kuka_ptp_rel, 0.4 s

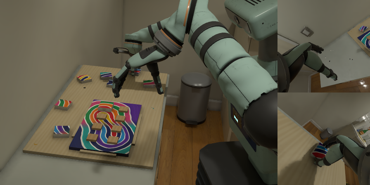R joints 93 112 -110 93 -135 92 -88, 334 -686 885, 0 0 -100, -41 -91 0, 48, tips 13 9 105, 18 69 106, 4 69 105. L joints 131 69 -69 113 134 -116 113, 448 119 1196, 0 0 -100, -100 0 0, 81, tips 13 10 103, 18 -89 104, 3 -90 105. Torso joints 185. Base. Camera 571 834 1565, -15 -88 -46, -99 14 6

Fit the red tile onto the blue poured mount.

R: PTP_REL {A1 0.20, A2 0.43, A3 0.53, A4 0.32, A5 -0.43, A6 0.89, A7 -0.68}
R: GRIP(28.8)
R: SET_thumb({thumb_x 3.9, thumb_y 42.0, thumb_z -13.5})
R: SET_index({index_x -0.2, index_y -28.5, index_z -6.7})
R: SET_middle({middle_x 0.2, middle_y -15.3, middle_z -3.3})
